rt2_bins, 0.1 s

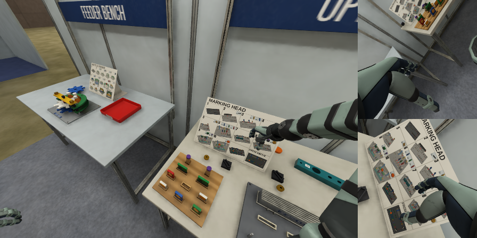R 434 -456 199, 0 -1 -100, 96 -27 0, 61, tips 12 4 105, 19 77 105, 5 77 105, -8 34 55. L 320 476 181, 0 0 -100, -57 82 0, 81, tips 13 10 103, 18 -89 104, 3 -89 105, -11 -90 102. Base. Head -13 40. Camera 135 -19 670, 74 -18 -65, -23 -97 0

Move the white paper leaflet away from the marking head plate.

0 136 127 148 129 131 122 89 128 130 128 128 128 128 128 129 128 128 128 128 128 128 128 128 128 128 0 128 128 128 128 128 128 128 128 128 128 128 128 128 128 128 128 128
